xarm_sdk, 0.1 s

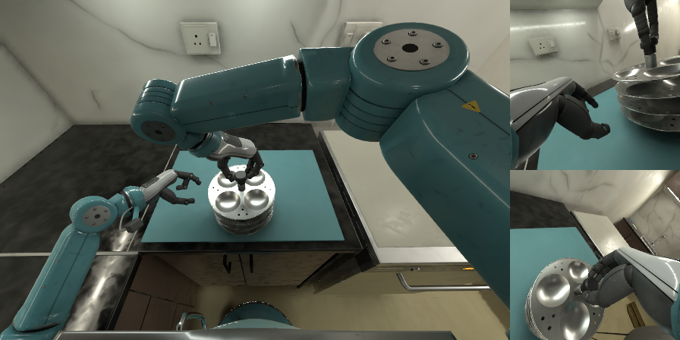R 420 36 189, 0 -1 -100, 36 -93 1, 27, tips 15 25 124, 24 67 125, 6 68 125. L 446 186 83, 22 -58 -79, -87 24 -42, 25, tips 16 -19 125, 16 -74 126, 6 -43 74. Base. Head 0 48. Camera 148 0 509, 67 0 -74, 0 -100 0
right.set_servo_cartesian([420.4, 35.9, 189.1, 179.6, -0.1, 20.9])
right.set_gripper_position(243)
right.move_thumb(14.6, 25.2, 124.3)
right.move_index(24.2, 67.3, 124.9)
right.move_middle(6.4, 67.9, 124.7)
left.set_servo_cartesian([445.7, 185.6, 83.4, -151.7, -26.8, -119.0])
left.set_gripper_position(222)
left.move_thumb(15.5, -18.7, 124.6)
left.move_index(15.6, -74.3, 125.9)
left.move_middle(6.2, -43.2, 74.1)
base.move(0.0, 0.0, 0.0)
head.move(0.0, 48.0)

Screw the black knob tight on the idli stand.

right.set_servo_cartesian([420.7, 35.6, 189.1, 179.9, 0.3, 42.1])
right.set_gripper_position(266)
right.move_thumb(14.2, 23.6, 124.3)
right.move_index(24.2, 69.1, 124.9)
right.move_middle(6.4, 70.3, 124.7)
left.set_servo_cartesian([445.7, 185.4, 83.3, -151.8, -26.8, -119.0])
left.set_gripper_position(221)
left.move_thumb(15.6, -18.8, 124.6)
left.move_index(15.5, -74.2, 125.9)
left.move_middle(5.7, -43.9, 74.0)
